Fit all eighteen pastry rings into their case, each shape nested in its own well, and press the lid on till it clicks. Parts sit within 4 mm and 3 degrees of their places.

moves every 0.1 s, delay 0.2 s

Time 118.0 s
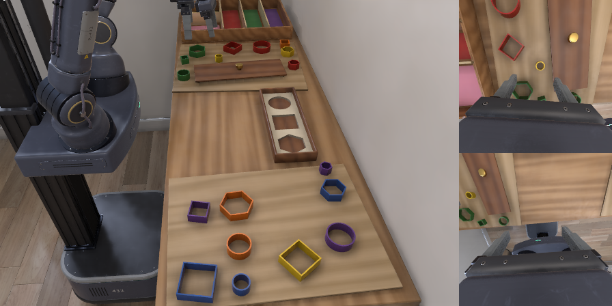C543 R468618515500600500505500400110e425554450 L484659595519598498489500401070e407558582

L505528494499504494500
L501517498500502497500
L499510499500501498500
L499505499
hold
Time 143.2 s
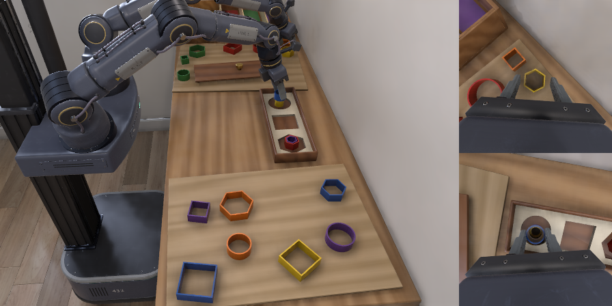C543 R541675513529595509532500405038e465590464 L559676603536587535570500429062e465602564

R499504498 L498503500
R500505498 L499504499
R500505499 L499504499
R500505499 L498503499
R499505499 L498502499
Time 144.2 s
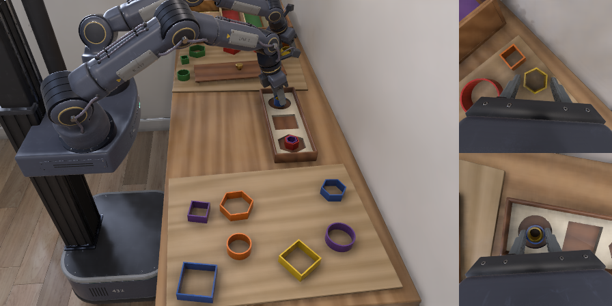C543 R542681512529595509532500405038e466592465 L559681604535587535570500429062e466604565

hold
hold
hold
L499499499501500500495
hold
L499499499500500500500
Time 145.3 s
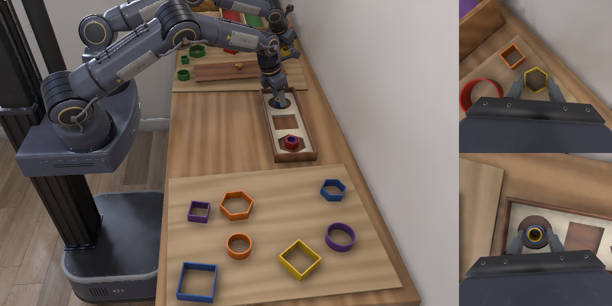C543 R542681512529595510533500405046e466593465 L559681604535587535570500429047e466604564

R503472482500502500525 L497471465500508500500
R506478471501503499500 L496481452500511500500
R508486462501503499500 L495491445500513500500
R510494456500504499500 L494497443500514500500
R511498456500504499500 L493497443500514500500
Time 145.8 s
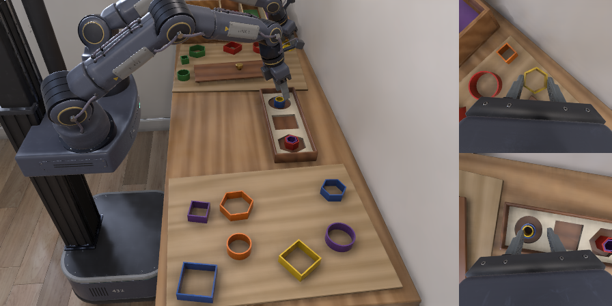C543 R543670506530595509530500405055e464587460 L558669592539587531563500422047e462592560

R511500456500504499500 L493498442500514500500
R510499455500504499500 L493499441500514500500
R509500455500504499500 L493500441500514500500
R509499455501504499500e501503474 L493499442500514500500
R509498456501504499500e502504475 L493499442500514500500
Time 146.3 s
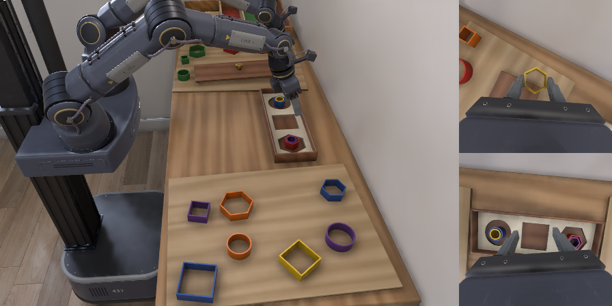C543 R549669483532595507524500403071e464584448 L555668562545587521542500409047e457583549

R511496456500505499500e501505478 L493498442500514500500
R512496457500504498500 L493499442500514500500
R512497456500504499500 L493500442499514500500
R511499455500504499500 L494499441499514500500
R509501458500504499500 L495497442500514500500
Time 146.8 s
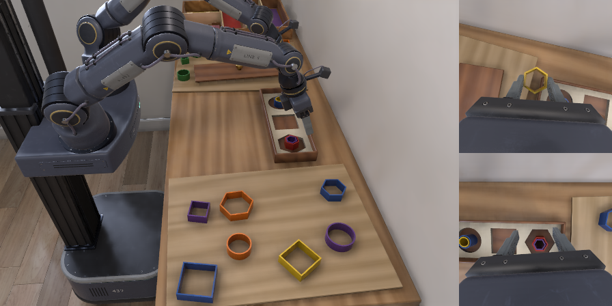C543 R554668460534594506516500401071e464585435 L551668531549586509517501402047e454580540

R508501459500504499500 L495498443500514500500
R507500457500504499500 L495499443500515500500e505510487
R507500457500504498500 L494501443500515500500e506512487
R508500458500504498500 L493503444500514500500
R509501458499505499500 L493502443499514500500
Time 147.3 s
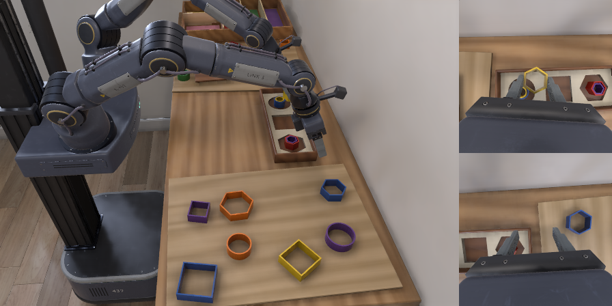C543 R560668437535593504509500400071e464589426 L549668500550587496491500400047e455582531

R509502458499504499500 L494500444499514500500
R507505463500503499500 L493501446500514500500
R505507470500503499500 L492504450500513500500
R503509482500503499500 L494507461499510499500
R502509491 L496510473499507499500
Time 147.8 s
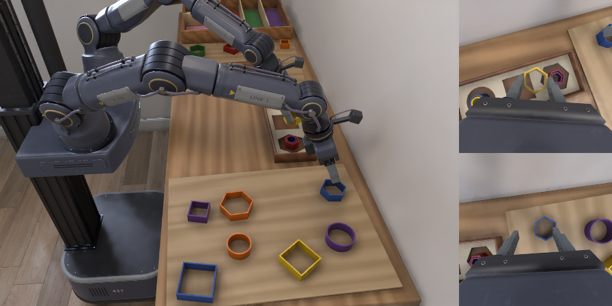C543 R564670415538593501502500400071e466597418 L546669471547587484466501406047e457590521

R500508497 L498510486499504500500
R500506499 L499508495500502500500
L499504501500501500500
R499500501
R498499501
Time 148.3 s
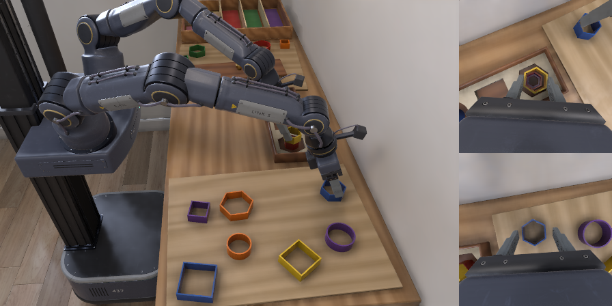C543 R566675409538592500499500400071e467601416 L544674458545587478456500410047e459597516

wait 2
L499499501
hold
R499498502 L499499502
R499498503 L499499503
hold
R498499502
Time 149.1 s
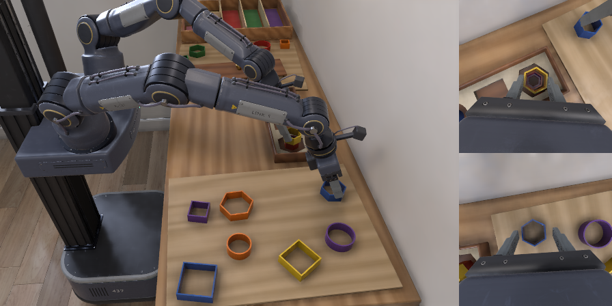C543 R566675409538592500499500400071e467601416 L544675458545587478455500411047e459597516

hold
hold
R499499501
R499501501 L499500501
R500503502 L500501501
R500504502 L500501501
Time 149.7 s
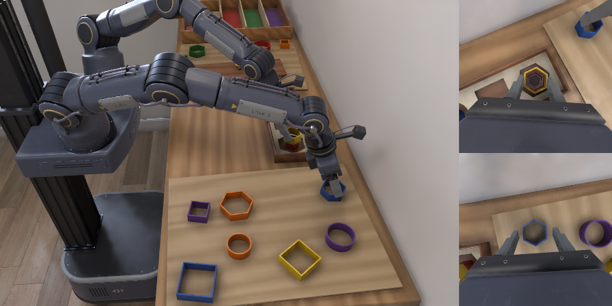C543 R566675409538592500499500400071e467601416 L544675458545587478455500411047e459597516

R500503502 L500502501
R499503502 L499502501
R499503501499501500500 L499503501
R498503501 L499504501
R499503502 L499505501
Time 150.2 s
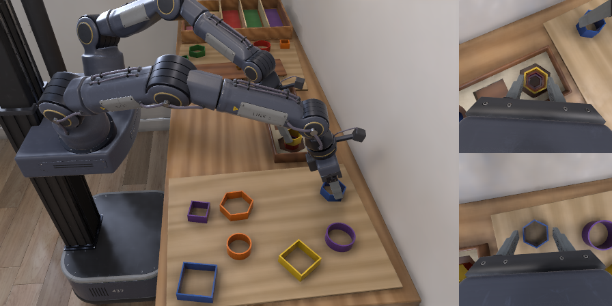C543 R566678410538592500499500400071e468603417 L545676458544587478455500411047e459598516

R499503501 L499505502
R499503501 L499505501
R498503501 L499505501
R498503501 L499505501
R498503501500500500480 L499505501500500499514
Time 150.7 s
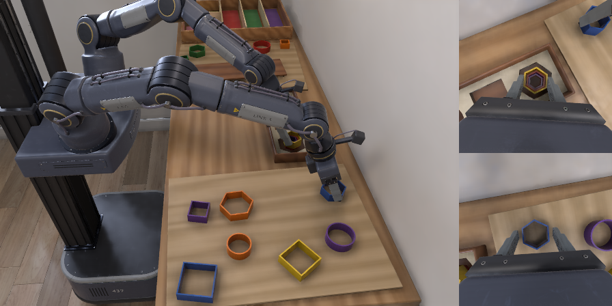C543 R566680410538592499499500400071e468604417 L545679458545587478455500411047e460599516

R499502501 L499504501500500499508
R499501501
R499500501
L498499502
hold
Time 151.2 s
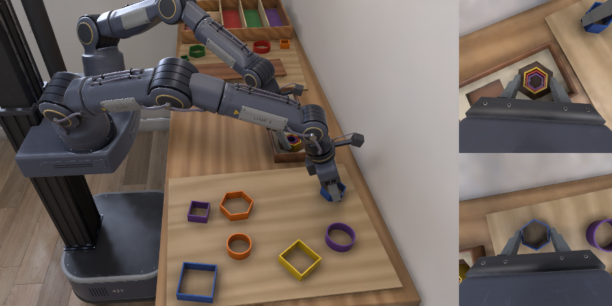C543 R566682410538592499499500400057e469604417 L545681458545586478455501410060e460600515

hold
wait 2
R499493501 L499486501
R499487501 L496472504500499500500
R498480502 L486465513500495501500
R496478504 L474470524501491502507
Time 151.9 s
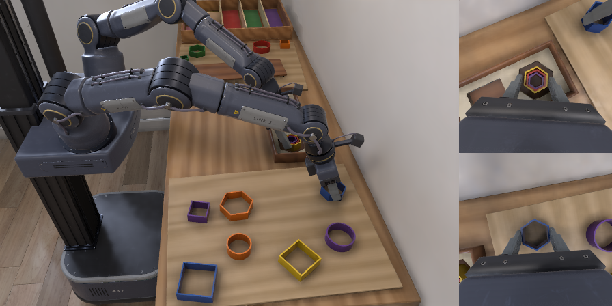C543 R566681410538593499499500400056e468604417 L545680459545587478455501411055e460599516

R494478509500501500500 L465481536501487502500
R492480516500503500500 L460493543501485502500
R490483522500505500500 L457499547501484503500
R489487525500507500500 L457499545501484503500
R488493526500507500500 L458500544500484503500
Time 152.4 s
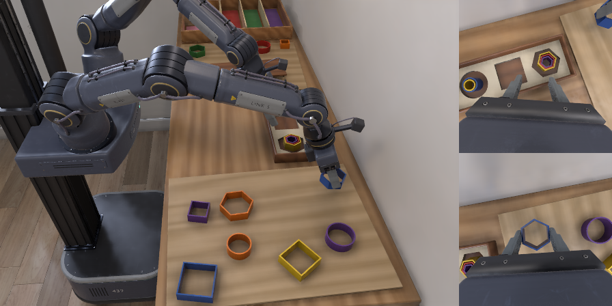C543 R565671414538592499497500400056e466597419 L532668472546588487471501404055e449578521

R487497527500507500500 L459501544500483503500
R487498527500507500500 L461500545500483503500
R487498528500507500500 L461499546501483503500
R487497528500507500500 L461499547500484504500
R487499528500507500500 L461500545500484503500
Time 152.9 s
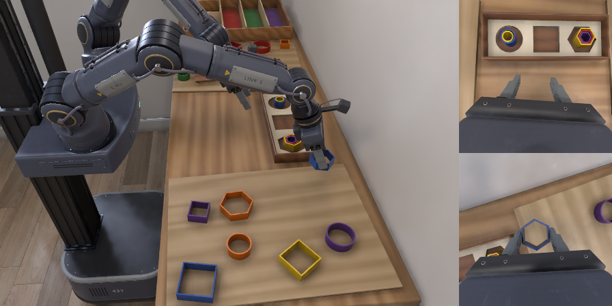C543 R559668427538592494484500401056e463587426 L511668495544590500500500400062e433564524

R486499528500508500500 L459500546500483503500
R485499527500508500500 L458499545500483503500
R485500527500507500500 L458499545500483503500
R486502527499507500500 L459501544499484503500e480489518
R487503526499507500500e499497518 L461502544499484503500e482491520
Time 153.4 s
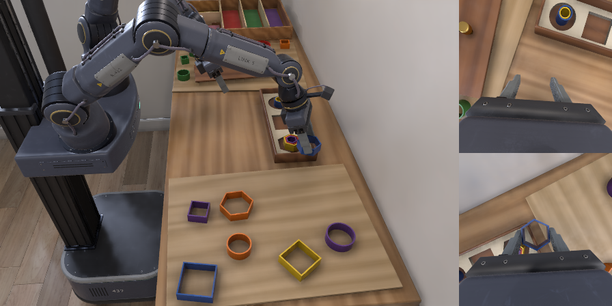C543 R553668441537592489471500404056e460581437 L491668519537592511529500404062e420555530

R489503526500507500500 L462501544499484503500
R490504523500506500500 L461500545499483503500
R492504518500504500500 L461499545499484502500
R494505513500503500500 L461502544499484502500
R496506509500503500500 L463505539499485502500
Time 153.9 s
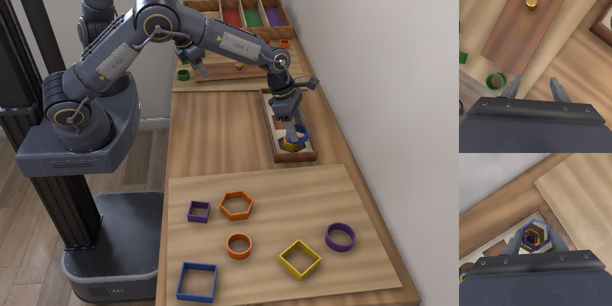C543 R547670454535592484459499409056e459578446 L471669542528594518556500417062e409550540

R497506505 L471510529500488502500
R498505502501501500500 L482512517500492501500
R499505500501501500500 L491512508500495501500
R500504500 L496509502500497500500
L498505500
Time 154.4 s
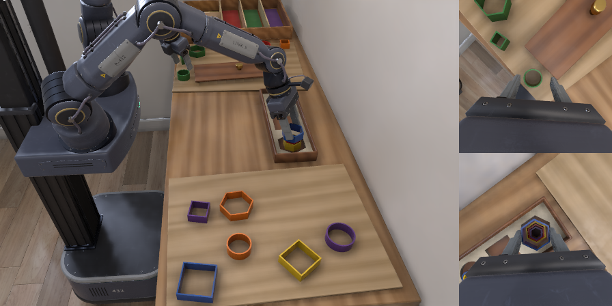C543 R545673458534592483456500410056e460579450 L455673559521595522573500432062e403549546

R499500500
hold
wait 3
R499499499
L500499499
R499500499
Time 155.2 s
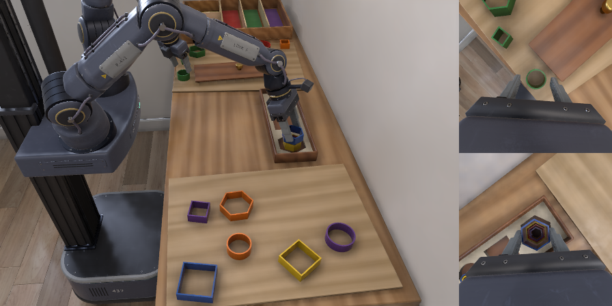C543 R545674458534593483455500411056e460580450 L454675560520595523575500434062e407550543

hold
hold
hold
L499501500
L499503500
R499500499499500500500 L499504500
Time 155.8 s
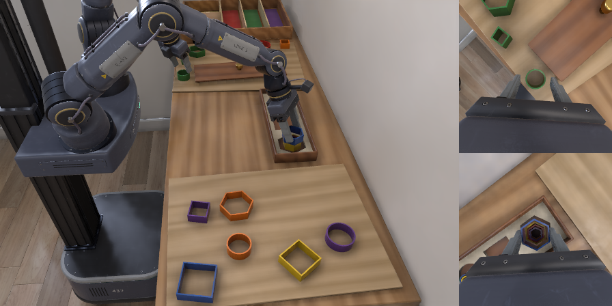C543 R545674458534593483455500411056e460580450 L454675560520595523575500434062e407550543

R499502499 L499504500
R499503500 L499504500
R499503500 L499504500
R499503500 L499505500500500501500
R499505500 L499505500
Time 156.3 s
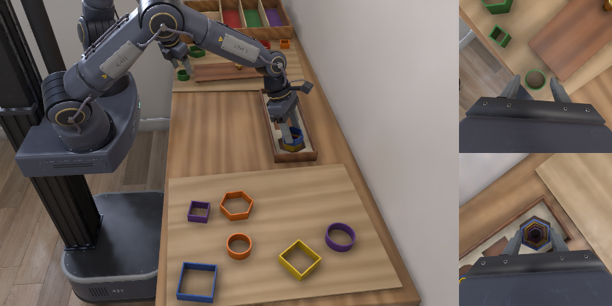C543 R545676458534592482455499411056e461580451 L454677560520595523575500434062e410550541

R499506500 L500504500
R498506500 L500504500
R498505500 L500504499
R499505500 L499504499
R499505500 L499503499
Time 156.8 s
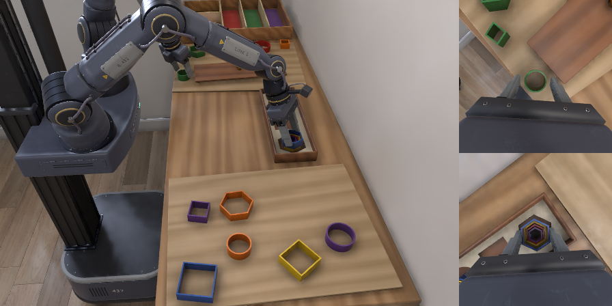C543 R545679458534592482455499411056e461582451 L455680560519596523575501434062e414552539

R499505500500500500514 L499503499500500500480
R499503501500500500508 L499502500
hold
R499500500
R499500500
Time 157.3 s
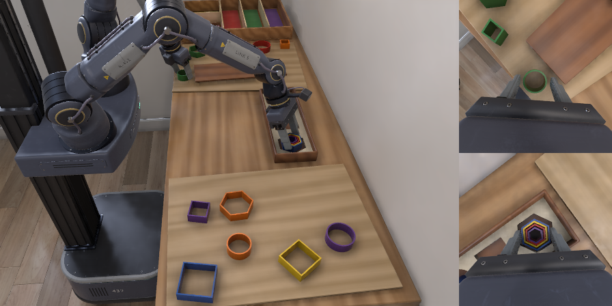C543 R545681458534592482455499411067e462583452 L455682559519596523575501434062e416553537

hold
hold
hold
L499500500
L499500500500500499495
hold
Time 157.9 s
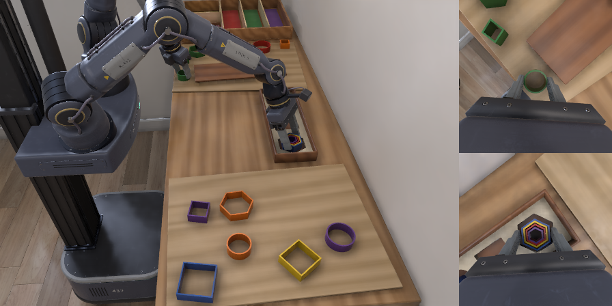C543 R545681458534592482455499411064e462583452 L455682559519596523575501434047e416553537

hold
R498487499 L500489500
R496475497 L502477500500501500500
R492468487 L510470495500504500500
R487473475501501500507 L521471490500508500500
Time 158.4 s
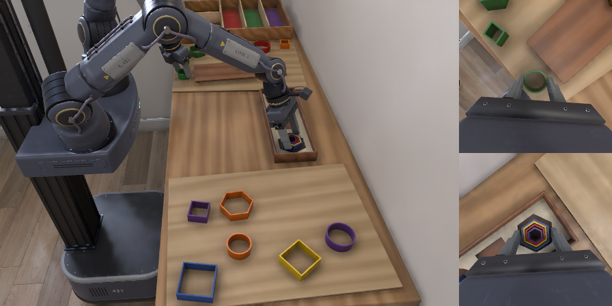C543 R545678458534592482455499411064e462582452 L455679559520595523575500434047e414552537

R484482460501502501500 L535479482500512500500
R480492453501502501500 L543490479500514500500
R477497450501502501500 L547498477500516500500
R476498451501502501500 L548500476500516500500
R475499453500502502500 L547500474500516499500
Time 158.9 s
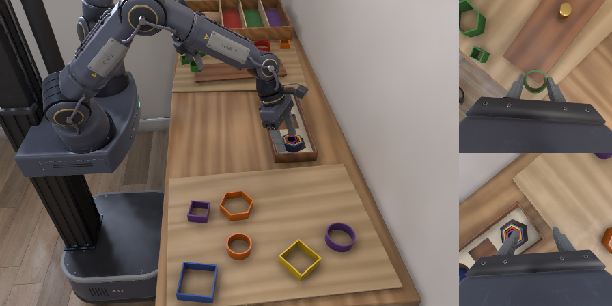C543 R537669441533593483453500412071e454573442 L471669552523595519562501421047e409550547

R475501453500502502500 L546499473499516499500
R476500453501502501500 L545499474499517499500
R477498452501502501500 L547499474500517499500
R478498453500502501500 L547499475500516499500
R478499452500502501500 L548499475499516500500
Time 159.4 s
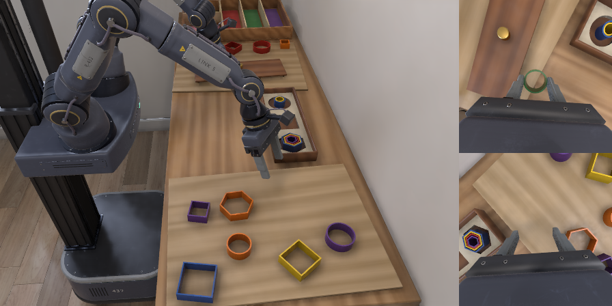C543 R525669416530594483450500413071e445567428 L496669538528596511536501407047e425556544

R477500450501502501500 L547499473499516500500
R477500449501502501500 L544498472500516499500
R475500448501502502500 L545498472500516499500
R475501450500502502500 L546499475500516499500
R477504453500502501500 L545503476500516499500
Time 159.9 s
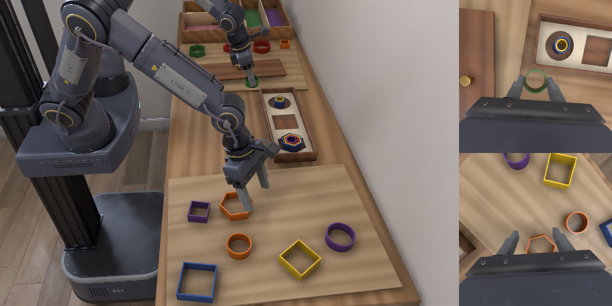C543 R513669390528595483447500415071e437566415 L520669524529596503508501400047e441566543

R480507459500502501500 L539507477499514499500
R485510470 L528509483499511499500
R491511482500501500500 L517510491500507499500
R495510492 L508509497500504500500
R498507498 L503507499500502500500
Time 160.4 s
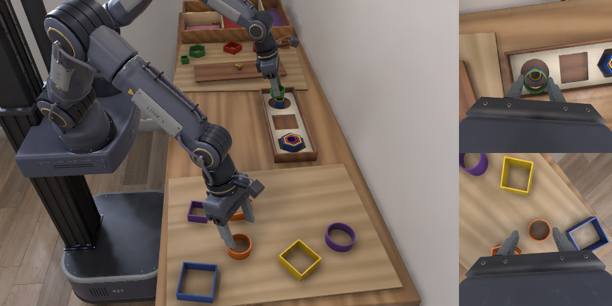C543 R503673369525595483445500417071e432568406 L540672512529595495483500401047e455581541

R499504501
hold
hold
hold
hold
hold
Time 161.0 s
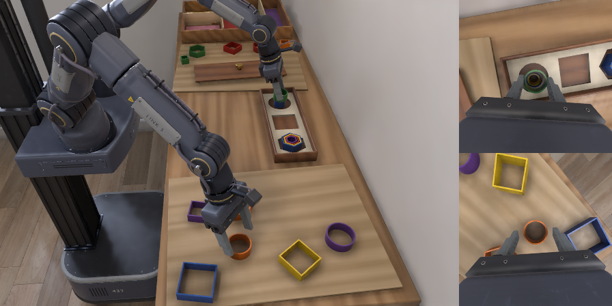C543 R503676368525595483444500417071e433570404 L542675511529595495481501402047e458584540

L498500502
R499498501
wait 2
R499499501
L499499501
R499500501
R500501501 L500500502
R500502501501500500500 L500501502
R500502500 L499503501
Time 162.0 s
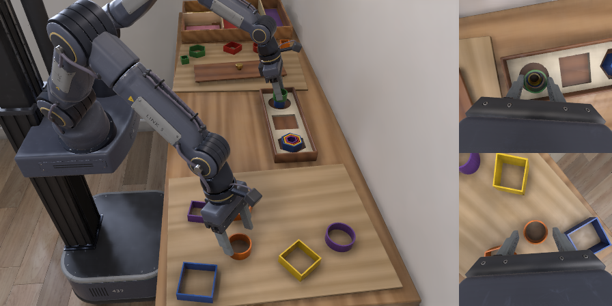C543 R503676368525595483444500417071e433570404 L541675512529595495481500402047e458584540

R499503500 L499504500
R499503501 L499504501
R499503501 L499503502
R499502501 L499504502
R499502501 L500505501
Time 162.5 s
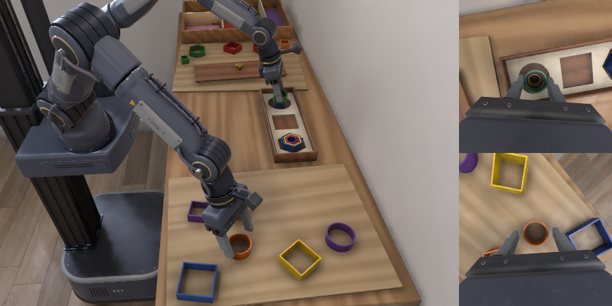C543 R503678368525595484444501417071e434571403 L542677512529595495481501402047e459585540

R499502501 L500506501
R499503501 L499505501
R499503501 L498505501
R499503501 L499505501
R499503501500500500480 L499505501499500500514
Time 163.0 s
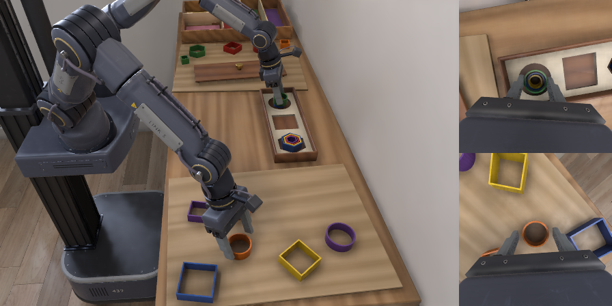C543 R503680368525595484444501417071e435572403 L542680512529595495481500402047e459587540

R499502501 L499503501499500500508
R498500501
R498499501 L498499501
hold
hold
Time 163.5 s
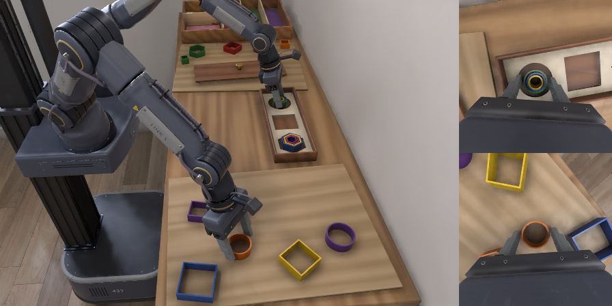C543 R503682368525595484444501417059e436573403 L542682512529595494481500402057e460588540

hold
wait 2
R499486501 L499489500
R499474504 L497479501
R502468516500498500500 L492471506
R506470530500495500500 L485471512500499500489
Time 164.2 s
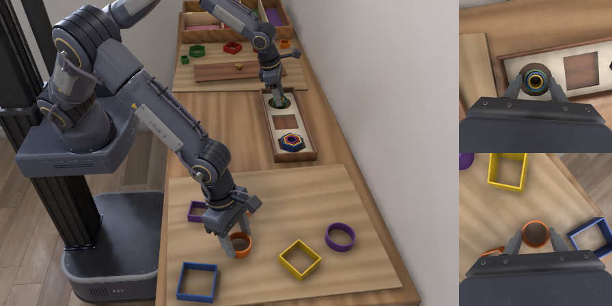C543 R503678368525595484444501417056e435572403 L542679512529595494481500402055e460587540

R510480545500492500500 L477478520500497500500
R512491554500491500500 L469487526500495500500
R513499556500490500500 L465494531500494500500
R513500553500490500500e508499512 L465496531500494500500
R512499553500491500500e508499511 L465497530500495500500
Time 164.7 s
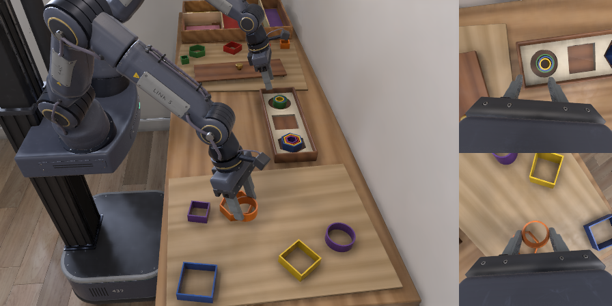C543 R508669388527595487454500411056e431565410 L531669521530595495486500401046e451575546

R512497555500490500500 L465498530500495501500
R512498555500490500500 L465499531500495501500
R512500556500490500500 L464499531500494500500
R512499554500491500500 L464499531501494500500
R513497553500491500500 L464500531501495500500
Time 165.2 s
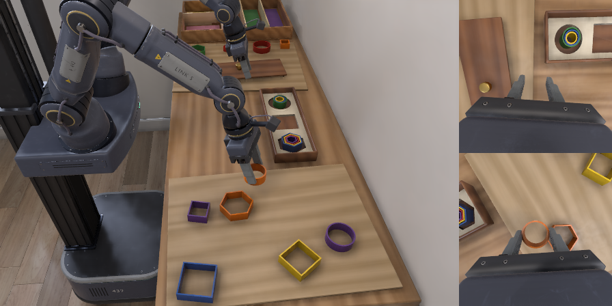C543 R515669415528595491471500404056e436564417 L513668537530595498495499400044e438564554

R514497554501490499500 L465501532500495501500
R514499555501490499500 L466501532500495501500
R514499556500490500500 L465501532500495500500
R513500555500490500500 L463501530500494500500
R512499552500490499500 L464500529500494500500
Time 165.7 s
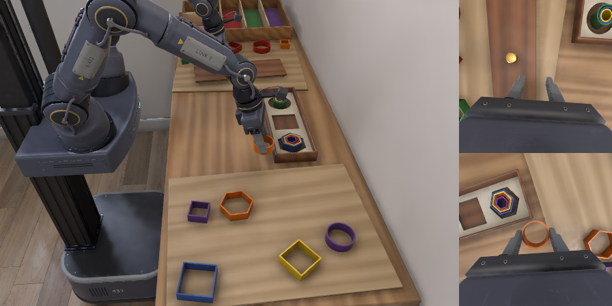C543 R523668444530595497488501401056e443566427 L495668554530595501505500400044e425557562

R512499551500490499500 L465500528500495500500
R514499552500491500500 L464500530500495501500
R514500552501491500500 L463499532501495501500
R514499552501490500500 L463498530501494500500
R513498551500490499500 L464498528500494500500
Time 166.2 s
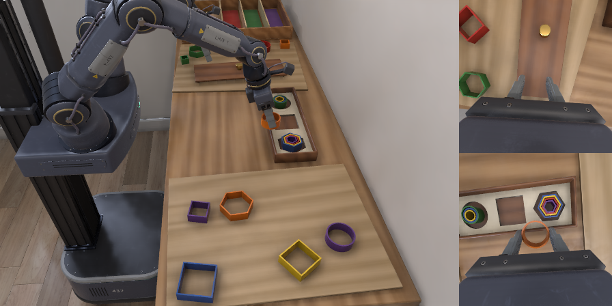C543 R530668471530595502505500400056e452570439 L477669569530595504514500401044e410553569

R513497552500490499500 L464500528500494500500
R514498553500490500500 L464503529500495501500
R514501553501491500500 L468507526500496501500
R513505549501491499500 L474510521500496500500
R510508536500493499500 L483512513501497500500
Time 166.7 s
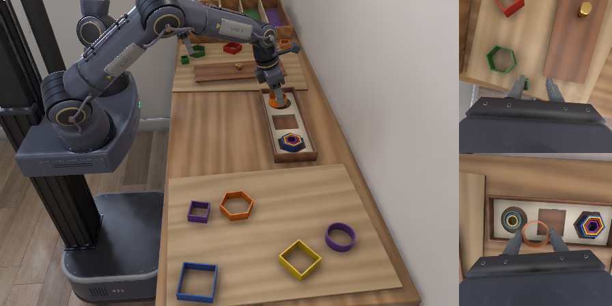C543 R538668499529596507523500403056e460580453 L459669585529595507524500403044e394552574

R506510522500495499500 L491512507501498500500
R503510509 L497509503
R500509502501499500500 L498506500500499500500
R499505499 L499502499
hold
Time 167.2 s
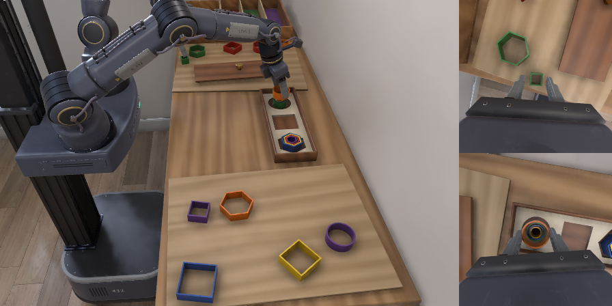C543 R542673513529595510532500405056e465590463 L453675590529595508527500404044e395553575

hold
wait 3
R499499497 L500499497
hold
hold
hold
